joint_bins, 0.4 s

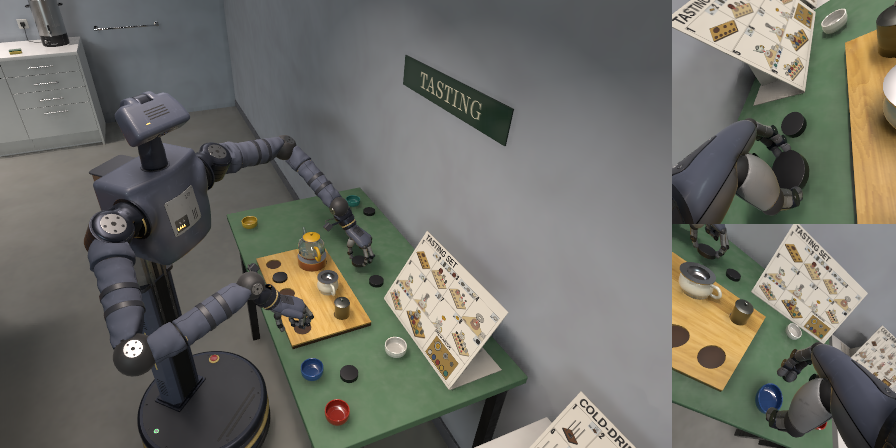R joints 56 40 -69 113 48 -64 30, 502 -67 174, 0 0 -100, 77 64 0, 44, tips 15 17 124, 24 76 125, 6 76 125, -10 40 66, -21 39 59. L joints 59 73 -93 88 68 -21 18, 522 437 55, 0 0 -100, -98 19 0, 48, tips 15 -14 124, 24 -76 126, 6 -77 125, -9 -41 57, -22 -42 52. Torso joints 781. Base. Camera 994 -901 1186, -32 76 -56, 92 39 0

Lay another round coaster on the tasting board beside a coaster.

128 128 128 128 128 128 128 117 128 128 128 128 128 128 128 128 128 128 128 128 128 128 128 132 134 133 141 121 117 136 89 128 128 128 128 128 128 128 128 128 127 127 127 128 128 127 128 128 128 128
